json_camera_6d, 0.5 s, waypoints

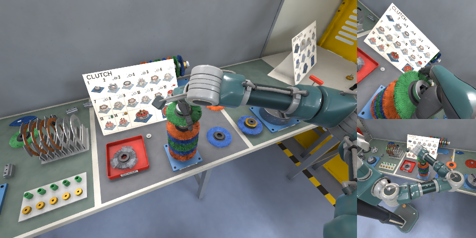R 13 -20 569, 4 62 79, -36 -73 59, 96, tips 15 -21 118, 21 114 120, 4 113 122, -12 109 120, -28 104 102. Base. Head -3 49. Camera 691, 0 -66 -75
{"arm": {"position": [0.013, -0.020, 0.569], "rotation": [-0.933, 0.304, -0.192, -0.357, -0.725, 0.588], "gripper": 0.096, "thumb": [0.015, -0.021, 0.118], "index": [0.021, 0.114, 0.120], "middle": [0.004, 0.113, 0.122], "ring": [-0.012, 0.109, 0.120], "little": [-0.028, 0.104, 0.102]}, "base": [0.000, 0.000, 0.000], "head": [-0.060, 0.849]}

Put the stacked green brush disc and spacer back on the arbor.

{"arm": {"position": [0.013, -0.009, 0.583], "rotation": [-0.933, 0.304, -0.192, -0.357, -0.725, 0.588], "gripper": 0.096, "thumb": [0.013, -0.013, 0.120], "index": [0.019, 0.100, 0.125], "middle": [0.005, 0.107, 0.123], "ring": [-0.011, 0.106, 0.121], "little": [-0.028, 0.105, 0.102]}, "base": [0.000, 0.000, 0.000], "head": [-0.060, 0.848]}
